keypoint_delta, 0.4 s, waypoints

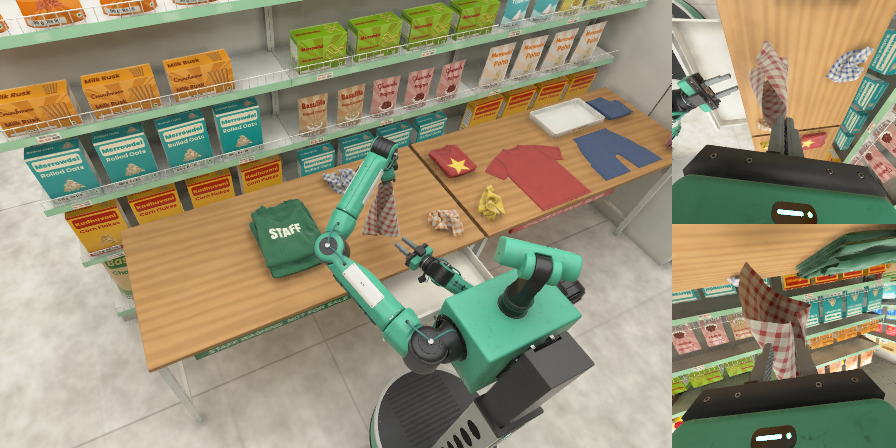R 320 1376 1035, -66 5 75, -75 1 -66, 32. L 229 1124 1131, 16 95 27, -27 -22 94, 2. Base. Camera 2359, 3 77 63, 100 -4 0

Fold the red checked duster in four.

R447519484520488509520488523 L500500500498499504500501495 B500500500
